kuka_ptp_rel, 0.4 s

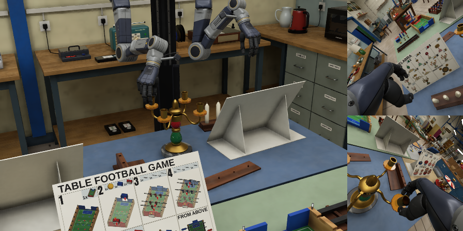R joints -18 26 -16 78 -24 -82 55, 538 -45 237, -1 -2 -100, 93 -37 0, 32, tips 15 23 125, 24 70 126, 6 70 125, -10 40 64, -22 39 56. L joints -10 10 66 135 9 -106 -26, 303 397 368, 0 0 -100, -89 -46 0, 44, tips 15 -17 124, 24 -76 125, 6 -76 125, -10 -40 66, -22 -39 60. Torso joints 836. Base. Camera 2085 65 811, -92 -1 -39, 0 100 -3

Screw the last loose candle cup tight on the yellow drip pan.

R: PTP_REL {A1 16.09, A2 -3.34, A3 -3.66, A4 4.63, A5 32.33, A6 13.58, A7 -56.11}
R: GRIP(30.9)
R: SET_ring({ring_x 0.1, ring_y -0.3, ring_z 2.5})
R: SET_little({little_x 0.5, little_y -0.3, little_z 3.0})
L: PTP_REL {A1 -0.17, A2 -0.20, A3 0.03, A4 -0.05, A5 0.07, A6 0.19, A7 0.18}
